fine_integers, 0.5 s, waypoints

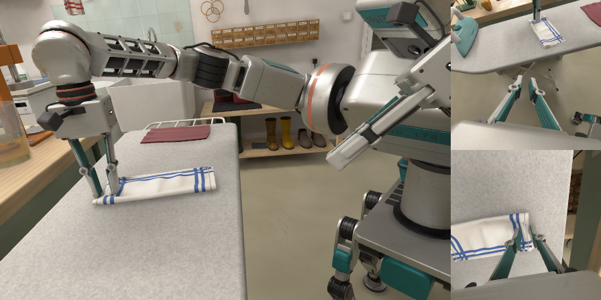R 807 -434 899, 1 2 -100, 80 -60 -1, 24. L 600 -39 993, 49 -54 -69, -86 -41 -29, 17. Camera 958 119 1176, -61 -69 -40, -72 69 -10
80732,-43363,89865,-28007,-13928,-249,2437,60033,-3935,99252,22251,-16040,11550,1687

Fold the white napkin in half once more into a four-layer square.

79912,-43126,91642,-27985,-13940,-574,3839,60063,-3951,99238,22253,-16038,11545,1685
